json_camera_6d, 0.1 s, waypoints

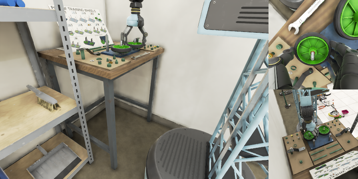R 2 -327 903, -3 87 48, -96 10 -25, 113, tips 0 -70 175, 30 59 178, 0 66 178, -30 59 178. Base. Camera 1012, 3 -87 -49
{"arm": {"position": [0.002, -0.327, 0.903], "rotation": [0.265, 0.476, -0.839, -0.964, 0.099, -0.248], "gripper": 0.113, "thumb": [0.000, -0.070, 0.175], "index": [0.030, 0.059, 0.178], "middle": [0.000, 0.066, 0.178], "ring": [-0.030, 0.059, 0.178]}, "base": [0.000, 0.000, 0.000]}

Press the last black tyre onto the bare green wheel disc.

{"arm": {"position": [0.002, -0.330, 0.902], "rotation": [0.265, 0.479, -0.837, -0.963, 0.097, -0.249], "gripper": 0.098, "thumb": [0.000, -0.047, 0.176], "index": [0.030, 0.048, 0.178], "middle": [0.000, 0.050, 0.178], "ring": [-0.030, 0.048, 0.178]}, "base": [0.000, 0.000, 0.000]}
